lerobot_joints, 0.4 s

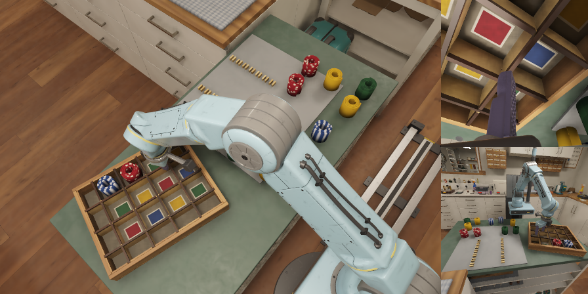R joints -1 49 13 84 -28 57 -26, 648 87 105, 0 0 -100, 47 -88 0, 66. Torso joints 529. Base. Camera 259 210 910, 34 -29 -89, -75 -66 -7
{"j1.pos": -0.9, "j2.pos": 48.5, "j3.pos": 12.8, "j4.pos": 83.9, "j5.pos": -28.1, "j6.pos": 57.0, "j7.pos": -25.5, "grip.pos": 92, "t1.pos": 529.3, "forward.pos": 0.0, "left.pos": 0.0, "turn_left.pos": 0.0}

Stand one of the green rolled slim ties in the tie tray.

{"j1.pos": 6.5, "j2.pos": 42.3, "j3.pos": 12.8, "j4.pos": 97.9, "j5.pos": -26.5, "j6.pos": 48.2, "j7.pos": -27.4, "grip.pos": 96, "t1.pos": 529.3, "forward.pos": 0.0, "left.pos": -0.1, "turn_left.pos": 0.0}
